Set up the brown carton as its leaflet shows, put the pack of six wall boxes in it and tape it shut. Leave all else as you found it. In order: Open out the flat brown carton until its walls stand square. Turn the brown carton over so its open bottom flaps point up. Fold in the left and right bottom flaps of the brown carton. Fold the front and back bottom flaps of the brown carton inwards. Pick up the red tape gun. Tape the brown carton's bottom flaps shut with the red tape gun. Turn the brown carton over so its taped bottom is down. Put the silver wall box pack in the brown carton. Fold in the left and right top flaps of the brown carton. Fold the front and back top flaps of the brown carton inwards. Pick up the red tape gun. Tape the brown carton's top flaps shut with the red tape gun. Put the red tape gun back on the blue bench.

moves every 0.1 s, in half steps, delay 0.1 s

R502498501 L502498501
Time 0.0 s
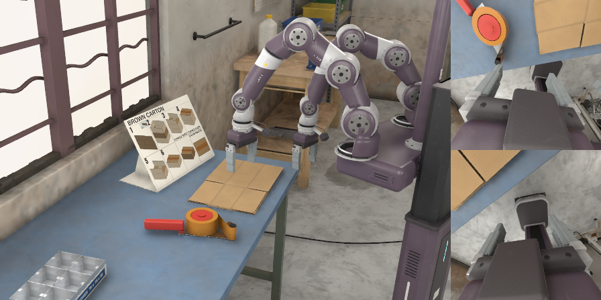C523 R575702697500600500568500573094e606581694 L514680645500600500568500573094e554567633

R502492501 L502492501
R503480499e500482500 L504478499e500482500
R504464499e500466500 L504462499e500464500
R502452501e502454501 L504452499e500456500
R502450501e502454501 L504450499e503456499
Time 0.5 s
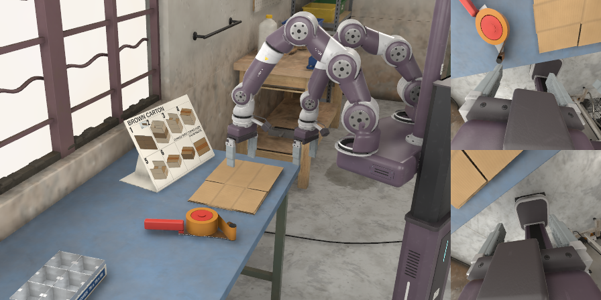C523 R575696697500600500568500573094e606577694 L514674645500600500568500573094e555563633

R502454501e500456500 L502454501e500458500
R503460499e497462501 L502460501e497462501
R503474499e494472500 L502474501e492470504
L502488501
R504498501
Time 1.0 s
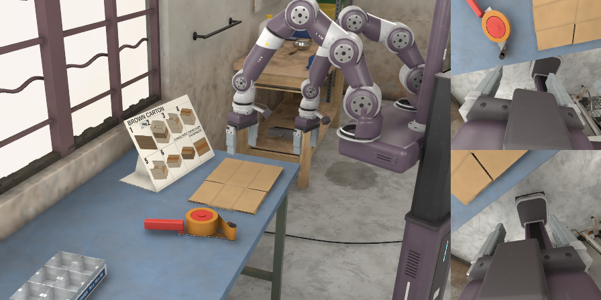C523 R575686697500600500568500573094e606566694 L514665645500600500568500573094e554552633

R504498501
hold
hold
R524486546500488500500 L518526540
R546472594500476500500 L534556579500498500500
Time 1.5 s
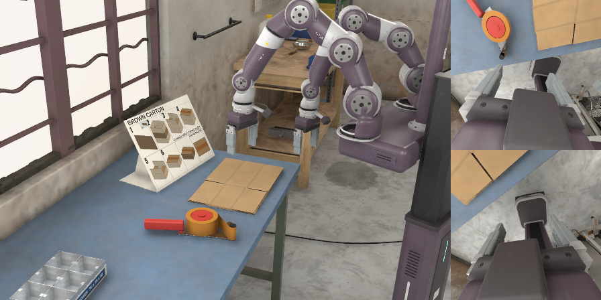C523 R576686698500600500567500574094e606566694 L514665646500600500568500574094e554552633

R554470616499472502500 L538564598499496502500
R555474616500472500500 L538564598
R556474614503472499500 L539566596502496501500
R552472613503470499500 L539566591
R552472613503472499500 L540566592502496501500
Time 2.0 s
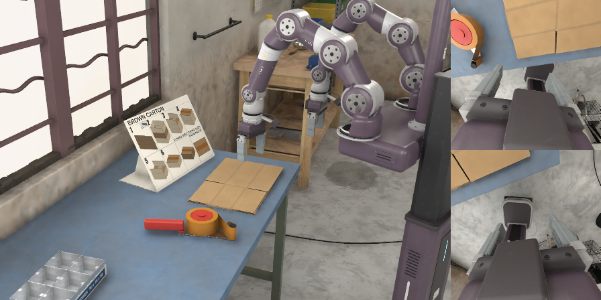C523 R590678729499600499545501589094e617559712 L524684672500600499565501576094e551563652

R554472614503476499500 L540564594502494501500
R559470613503480499500 L539564596504492501500
R559468611503484499500 L537564595504492501500
R560464609503486499500 L536566593504492501500
R561462607503488499500 L534562586504490501500
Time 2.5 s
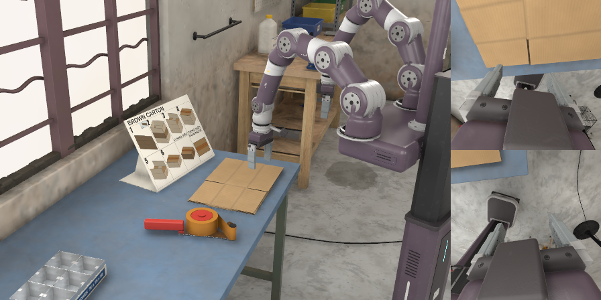C523 R605670760499600499526501597094e630556728 L534703698500600499560501580094e555581672

R560462603503490499500 L523538550
R562458604503492499500 L509512518
R562458597503494497500
R558460590503496497500
R536476555
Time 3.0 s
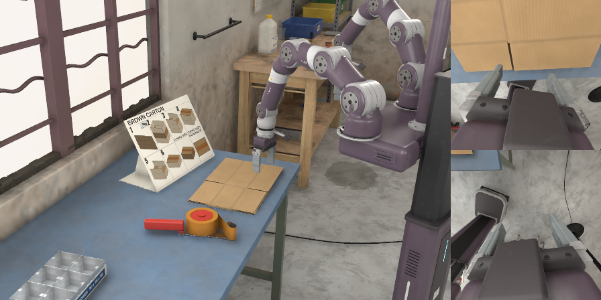C523 R620661786499600500518501598094e643557739 L538710707499600500557501582094e558591679

R513492519
R502496501
hold
hold
hold
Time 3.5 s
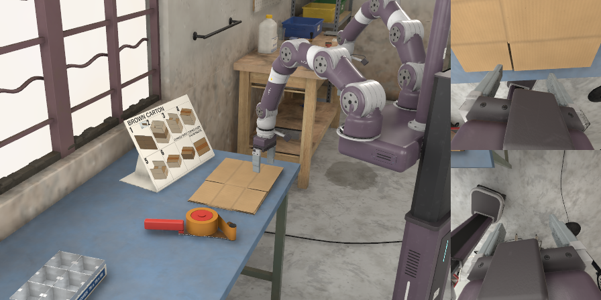C523 R625658793500600500517500598094e645558741 L538710707499600500557500582094e558591679

L501498496
R499496496 L501496496
hold
hold
hold
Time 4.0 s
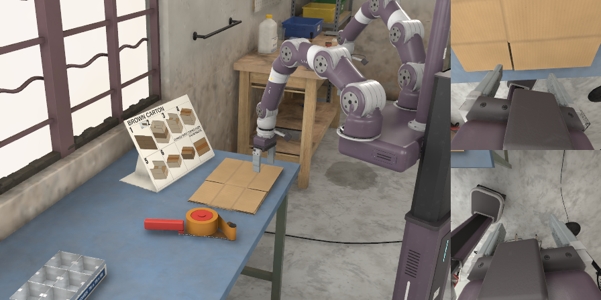C523 R625658793500600500517500598094e645558741 L538709707499600500557500582094e558591679

hold
B503498504
B513491517
L498500499 B525482533
B536476546
B542473553
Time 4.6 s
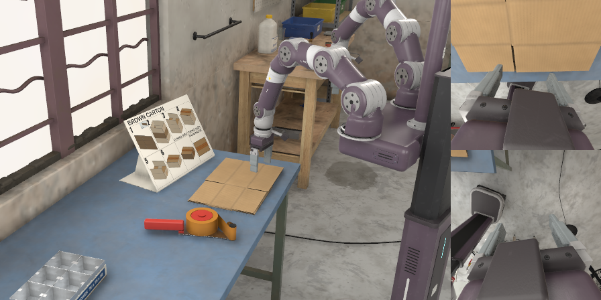C523 R619656795500600501514499599094e638558748 L535709706499600501554500584094e555591681

B543471555
B538474550
B529480539
B517489522
hold
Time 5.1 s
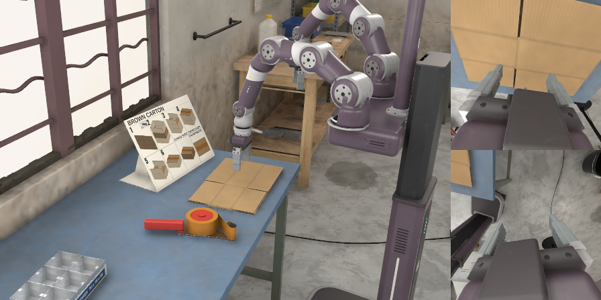C523 R579658816500600500493500600094e612557768 L516710711500600500536500593094e542591688

hold
hold
hold
hold
hold
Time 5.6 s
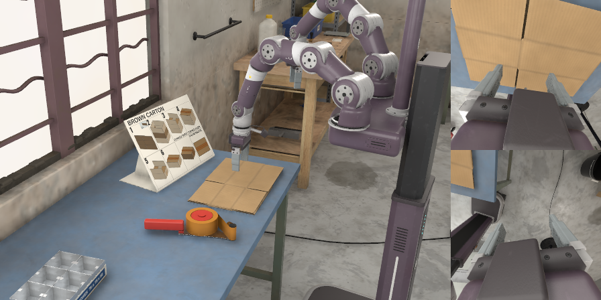C523 R578657814500600501492499600094e610558770 L515709709499600500535500594094e541591688

hold
hold
R504496495
hold
L499512497
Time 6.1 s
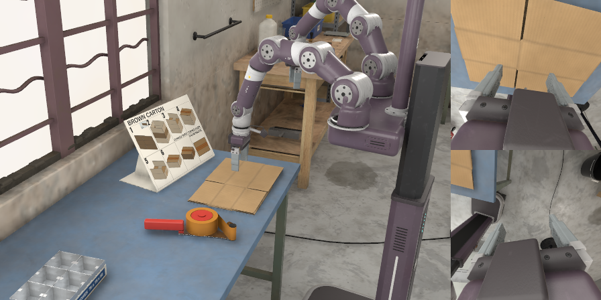C523 R577657815500600501492499600094e610558770 L515709710499600500535500594094e541591688

L495540496
L492560493
L489564490
L492560491500498500500
L498550495
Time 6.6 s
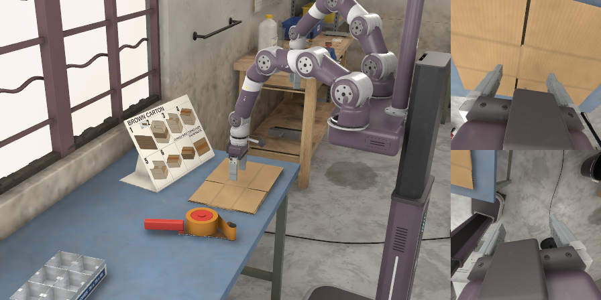C523 R577658815500600500492500600094e610558770 L513721709500600500535500594094e539602689

L501536498502500501500
L503522499
L506510506
L519506519
L529506531
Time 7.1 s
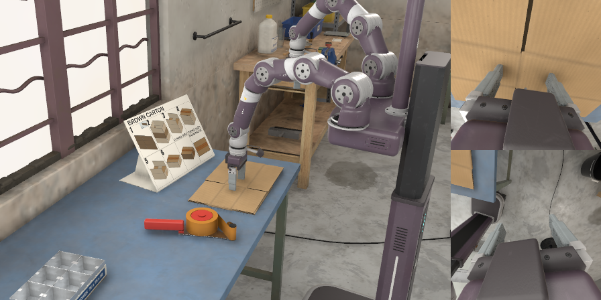C523 R577657815500600500492500600094e610558770 L513729709500600500535500594093e538610689

L532506536
L533506534
L533506534
L533506533
L533506533
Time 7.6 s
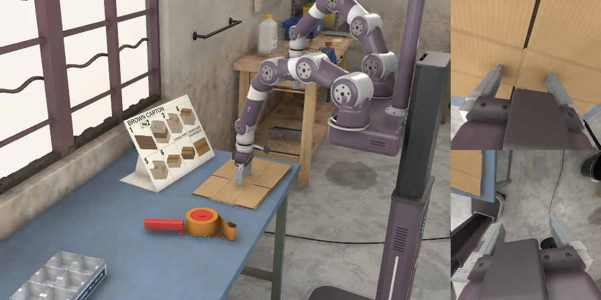C523 R577658815500600500492499600094e610558770 L521729719500600501534499594093e544611695

L533506534
L533506534
L533506533
L536506531
L527506526
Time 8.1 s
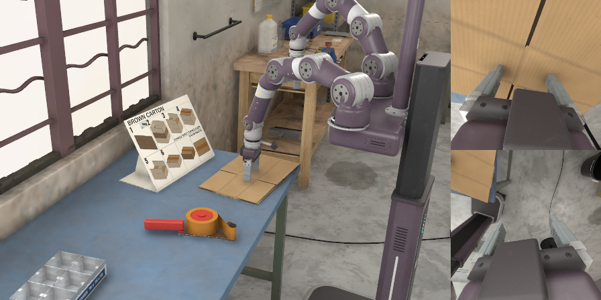C523 R577657815500600501492499600094e610558770 L528729728500600501534499594093e550612701

L515506511
hold
hold
R469538479497512509500 L503494497
R437578462492522518500 L503478497
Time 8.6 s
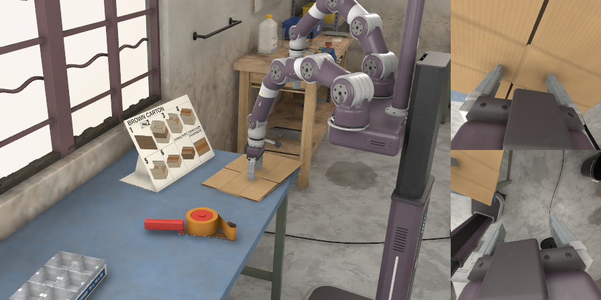C523 R577658815500600500492500600094e610558770 L532730733500600501534499594093e553612704

R426590456491526520500 L501454498
R429588455492528518500 L495442490500502500500
R431588453492530516500 L468448464500510500500
R431586453493530514500 L437462438498516499500
R430590453494528513500 L416478423
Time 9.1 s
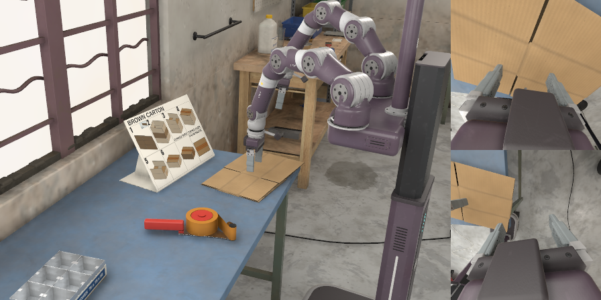C523 R558681805484599495516508598094e599572773 L529719730500600501538499593094e551601701

R430590457494528511500 L411488419500504500500
R433594456492530510500 L409490420
R438586460495528509500 L409488420
R462550474498516506500 L411486421497502501500
L411486421497504501500
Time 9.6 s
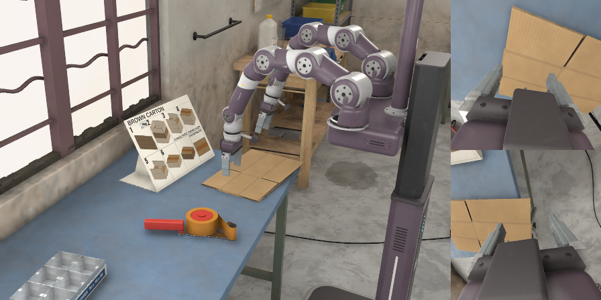C523 R540707793475597494541517589094e585594771 L505715709500600501543499590094e536599686

L413484422499506502500
R503498499 L419484428499506502500
R501500498 L450490455499504502500
L482496483
hold
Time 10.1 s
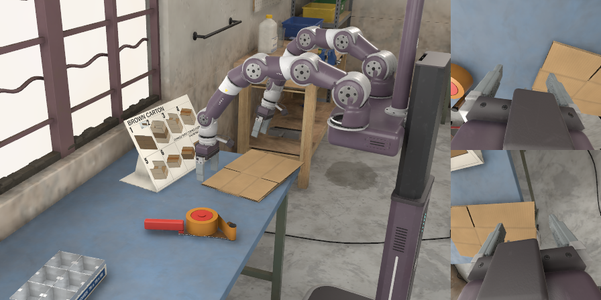C523 R538709792474596494543517589094e585596771 L484712692500600501547499588094e527603672

hold
hold
hold
B496498503
B486493510
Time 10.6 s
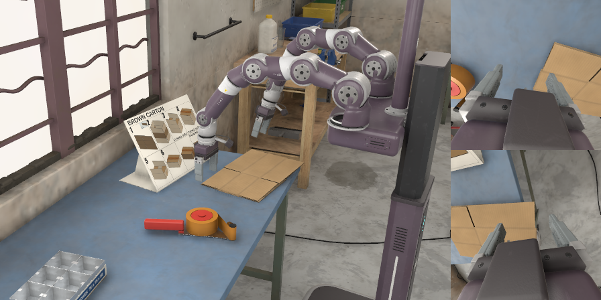C523 R538709792473596494543517589094e585596771 L483712691500600500547500588094e527603672

B472487519
B460481527
B455478531
B455478531
B461481526
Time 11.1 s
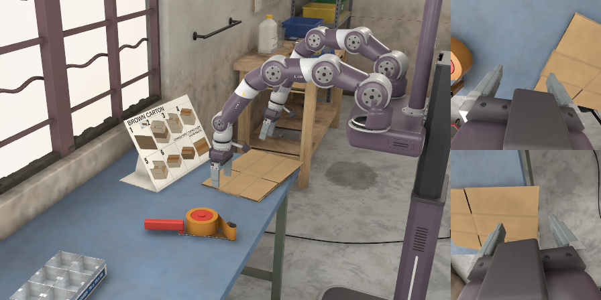C523 R547708783474596492536517592094e596595766 L501711678500600500540500592094e546602663

B472486519
B487493510
hold
hold
hold
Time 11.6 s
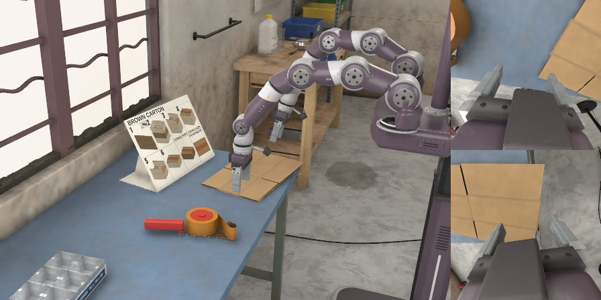C523 R555709778474596490530517594094e604596763 L515711670499600500534500594094e560603657

hold
hold
hold
hold
hold
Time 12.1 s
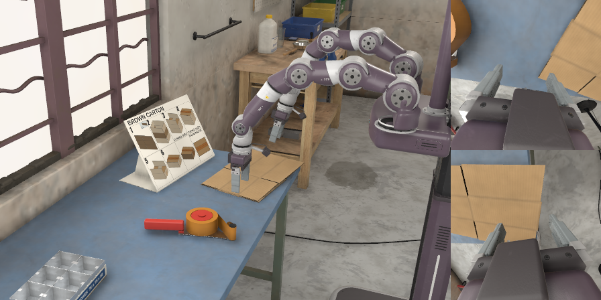C523 R555709778474596491530517594094e604596763 L515711670500600500534500594094e560603657

hold
R506498500 L509498499
R513498500 L513498498
L509496499
hold
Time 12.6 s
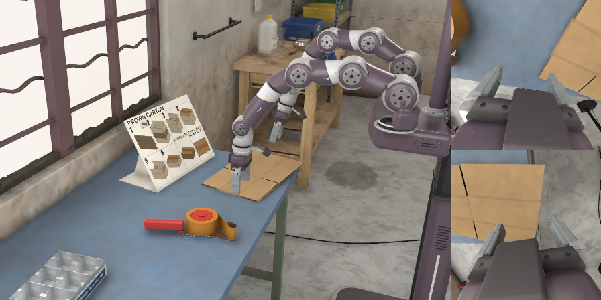C523 R555709778475596491530517594094e604596764 L515712670500600500534500594094e561602657

hold
L503500499
B500501499
B501509491
R503498499 B504523477
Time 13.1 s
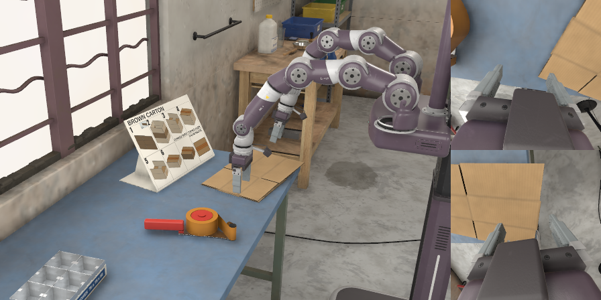C523 R556709778475596491530517594094e604596764 L516712670500600500534500594094e561602657

B507538463
R495496490503500499500 B509547455
B510550452
B510547454
B508537463
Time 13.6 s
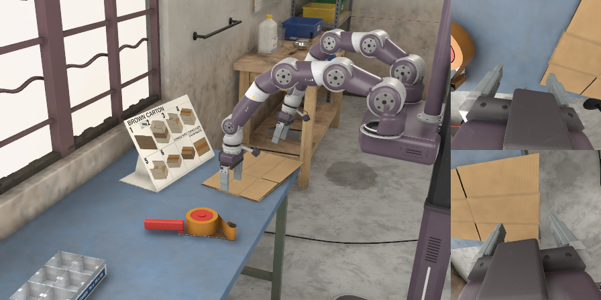C523 R559709774474596495543516589094e605596753 L505712673500600500547500588094e547602654

B505524476
hold
hold
hold
hold
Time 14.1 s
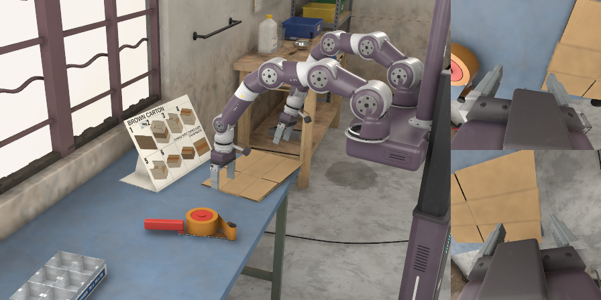C523 R561709773474596497550517585094e606596749 L499712676500600500554500584094e540602655

hold
hold
hold
hold
R506522500 L504522501
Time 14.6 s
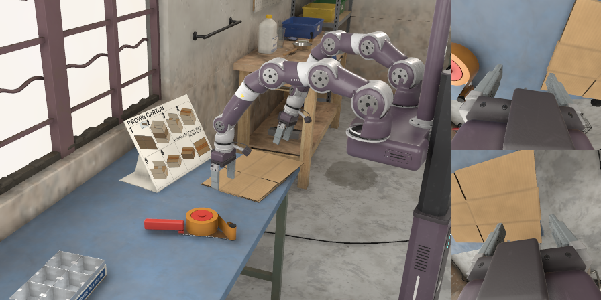C523 R561709773474596497550517585094e606596749 L499712676500600500554500584094e540602654

R507548498499502502500 L503548503500502500500
R501564496 L503568503
R499570496 L503576503
R499562496 L505566504
R499544496 L505546504
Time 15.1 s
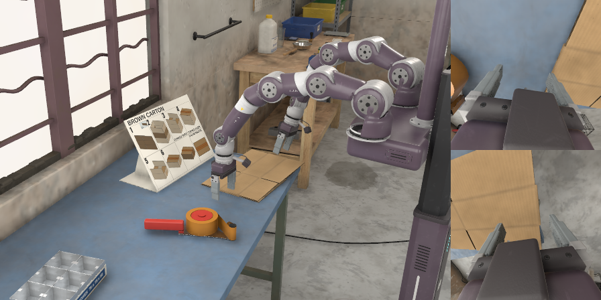C523 R562723773473596496551517584094e605608750 L500726677500600500554500584094e540616655

R499524491 L507526504
R497506490 L508508507
R494500487 L509500511
R491500482 L510500514
R489498477 L512498515
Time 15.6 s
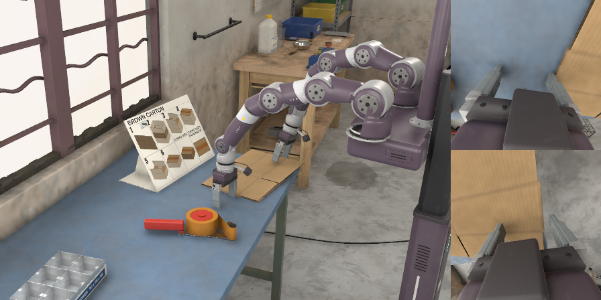C523 R560729771473596497551517585094e604614748 L501733679500600500554500584094e541623656

R487498476 L512498515
R491496478 L511498512
R493494478
R493490478
R493486478
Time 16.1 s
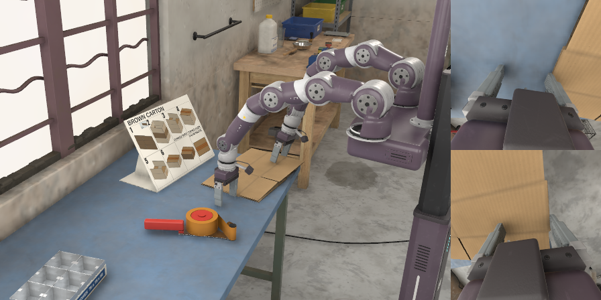C523 R559728769474596500552514584094e602613746 L502732681499600499554502584088e542623658

R494478481493496502500 L508500509
R494470481 L506500506
R493462483 L505500504
R491454482 L505500504
R489444477 L504500501
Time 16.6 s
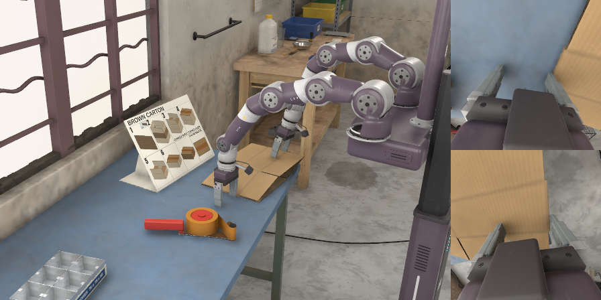C523 R559722768474597500552514585094e601605745 L502732681499600499554502584090e542623658

R484436471
R479432463
R475432456 L504498501
R468438447
R462440438 L502496501
